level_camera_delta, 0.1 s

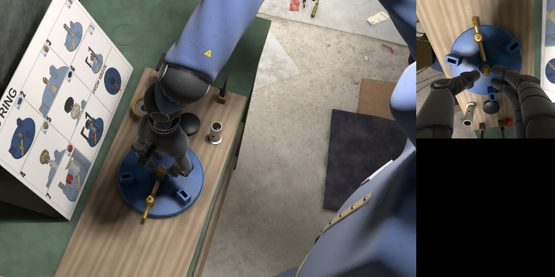R -17 1354 669, 0 100 0, -83 -1 56, 22, tips 0 -23 177, 15 22 178, -15 21 178. Camera 1428, 5 88 48, 100 -6 0

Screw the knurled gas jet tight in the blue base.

R499500501500495500499t500500500i500500500m500500500
